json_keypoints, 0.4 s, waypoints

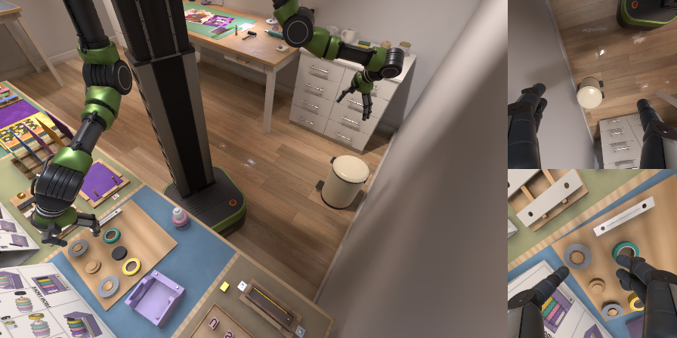R 342 -506 77, 0 0 -100, 13 99 0, 68, tips 0 -43 146, 12 42 146, -12 42 147. L 443 593 169, 0 0 -100, -100 0 0, 126, tips 0 75 145, 12 -74 147, -12 -74 147. Base. Camera 882 -278 761, -51 40 -76, 59 81 3
{"right": {"points": [341.8, -506.5, 197.5, 336.5, -549.5, 77.3, 347.7, -462.6, 77.7], "thumb": [0.0, -42.8, 145.9], "index": [11.5, 41.8, 146.5], "middle": [-11.5, 42.0, 146.8]}, "left": {"points": [442.8, 593.7, 288.7, 369.5, 593.4, 168.8, 515.6, 593.5, 168.5], "thumb": [0.0, 75.2, 145.4], "index": [11.5, -74.1, 146.5], "middle": [-11.5, -74.1, 146.5]}, "base": [0.0, 0.0, 0.000]}

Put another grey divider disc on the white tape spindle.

{"right": {"points": [332.3, -537.7, 164.3, 326.7, -581.9, 44.4, 338.2, -494.3, 44.1], "index": [11.5, 42.2, 146.5], "middle": [-11.5, 42.4, 146.8]}, "left": {"points": [442.8, 593.4, 288.7, 369.6, 593.3, 168.8, 515.7, 593.3, 168.7]}, "base": [0.1, 0.0, 0.000]}
